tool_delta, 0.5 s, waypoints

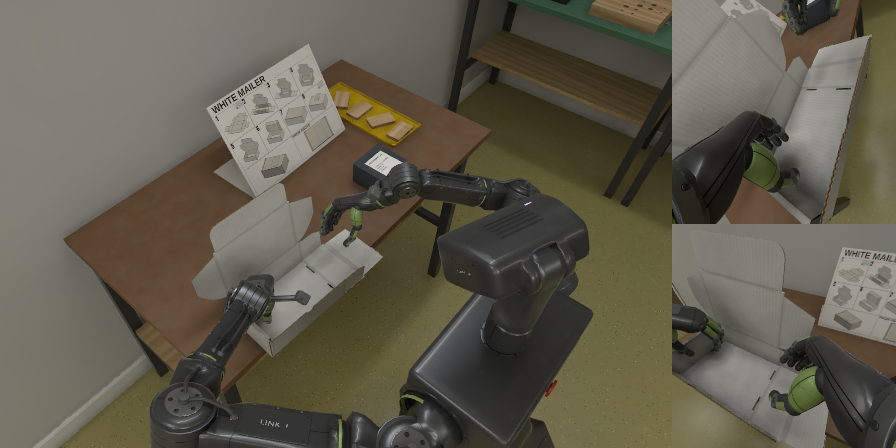R 0 981 803, -31 85 -43, -80 0 59, 48, tips 16 19 124, 21 81 125, 4 83 125, -12 83 122, -28 85 109. L -163 1050 644, 0 100 1, 7 1 -100, 45, tips 15 -17 124, 21 -77 126, 4 -76 125, -13 -77 121, -27 -79 109. Base. Camera 1984, 0 76 65, 100 0 0

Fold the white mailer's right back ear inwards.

R499500500500500500506t499493501i500500500m500499501r500499500l500500500 L504495563500500547501t500500500i500501500m500500500r500501500l500500500 B500500500
